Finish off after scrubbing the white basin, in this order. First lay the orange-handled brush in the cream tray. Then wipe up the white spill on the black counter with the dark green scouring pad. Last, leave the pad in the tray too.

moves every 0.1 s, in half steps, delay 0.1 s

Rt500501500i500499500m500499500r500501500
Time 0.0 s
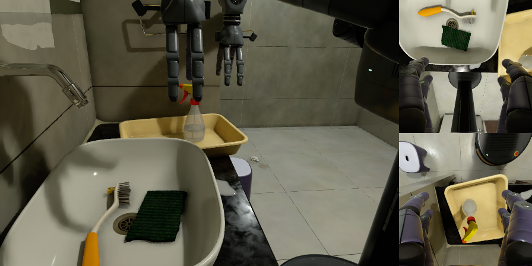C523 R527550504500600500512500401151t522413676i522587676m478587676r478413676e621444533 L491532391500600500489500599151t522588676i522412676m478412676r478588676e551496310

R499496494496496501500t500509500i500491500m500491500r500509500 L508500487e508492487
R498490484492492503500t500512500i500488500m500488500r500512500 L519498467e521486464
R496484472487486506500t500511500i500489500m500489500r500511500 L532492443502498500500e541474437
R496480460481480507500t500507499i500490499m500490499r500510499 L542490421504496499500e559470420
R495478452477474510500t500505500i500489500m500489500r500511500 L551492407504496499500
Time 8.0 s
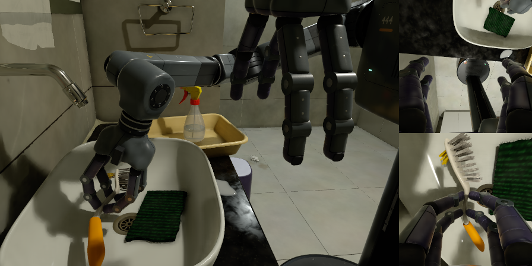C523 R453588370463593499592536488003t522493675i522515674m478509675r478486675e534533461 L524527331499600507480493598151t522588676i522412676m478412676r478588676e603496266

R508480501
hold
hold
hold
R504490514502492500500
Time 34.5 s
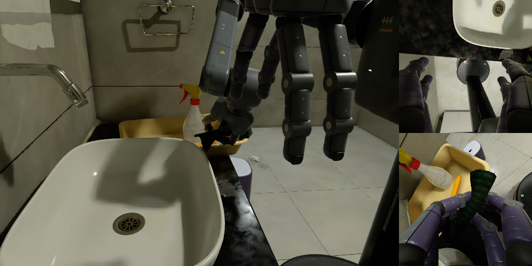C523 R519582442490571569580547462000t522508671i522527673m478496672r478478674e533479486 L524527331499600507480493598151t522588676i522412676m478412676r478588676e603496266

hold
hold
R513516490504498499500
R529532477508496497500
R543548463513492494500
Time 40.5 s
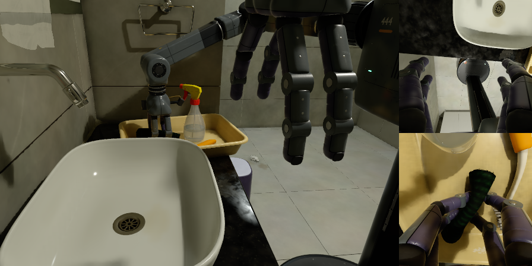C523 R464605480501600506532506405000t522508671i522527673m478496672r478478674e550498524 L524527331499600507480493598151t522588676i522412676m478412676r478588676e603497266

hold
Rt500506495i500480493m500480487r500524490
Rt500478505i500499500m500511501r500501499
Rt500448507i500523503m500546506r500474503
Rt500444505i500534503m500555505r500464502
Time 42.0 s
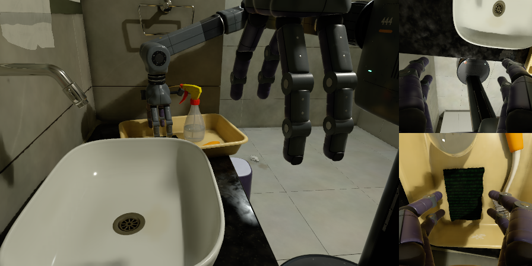C523 R464591479500600506531506405098t522442676i522559676m478560676r478441676e552494526 L524527331499600507480493598151t522588676i522412676m478412676r478588676e603497266

R499402464502506500500m500499500e497462490
R505402469502506500500e503460495
R511414478500504502500e506470501
R508436485e509478503
R503462491498502500500
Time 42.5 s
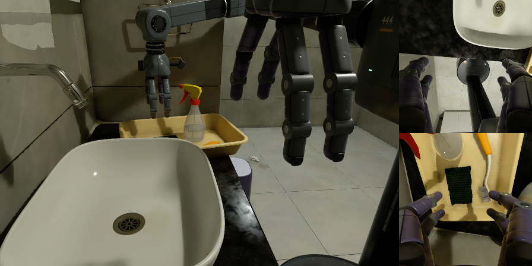C523 R465567471499600507527507404098t522442676i522559676m478559676r478441676e553485525 L524527331499600507480493598151t522588676i522412676m478412676r478588676e603496266

R499484494
R498498498500500500500
R500500500
hold
hold
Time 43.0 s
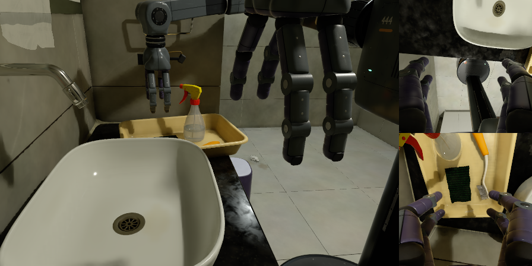C523 R465565470499600507526507404098t522442676i522559676m478559676r478441676e553484525 L524527331499600507480493598151t522588676i522412676m478412676r478588676e603496266

hold
hold
hold
R500500500
hold
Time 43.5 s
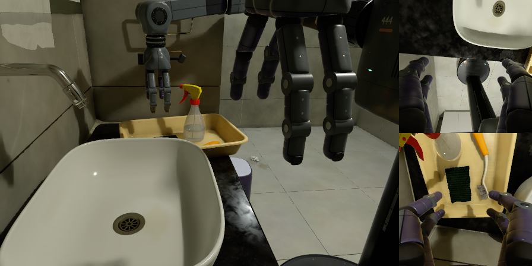C523 R465565471499600507526507404098t522442676i522559676m478559676r478441676e553484525 L524527331499600507480493598151t522588676i522412676m478412676r478588676e603496266

hold
hold
hold
hold
hold
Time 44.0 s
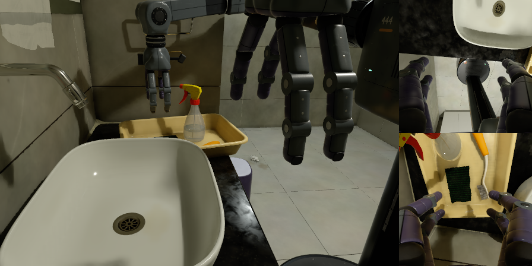C523 R465565471499600507526507404098t522442676i522559676m478559676r478441676e553484525 L524527331499600507480493598151t522588676i522412676m478412676r478588676e603496266

hold
hold
hold
hold
hold
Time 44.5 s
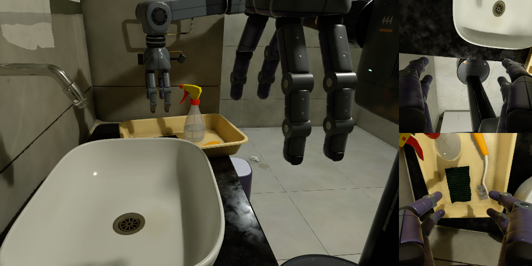C523 R465565471499600507526507404098t522442676i522559676m478559676r478441676e553484525 L524527331499600507480493598151t522588676i522412676m478412676r478588676e603496266

done
